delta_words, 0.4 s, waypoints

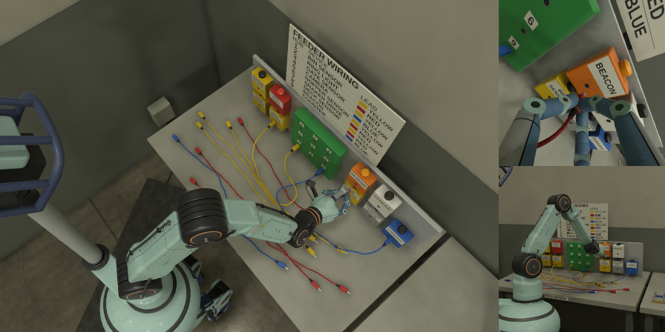R 250 1156 399, 71 39 58, 70 -46 -55, 5, tips 0 -14 144, 3 1 141, -12 7 145. Base. Camera 1343, -5 92 40, 100 5 0

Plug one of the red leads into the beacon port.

R right 0 tipaway 0 close 5t499516491i498499499m518479483 B500500500
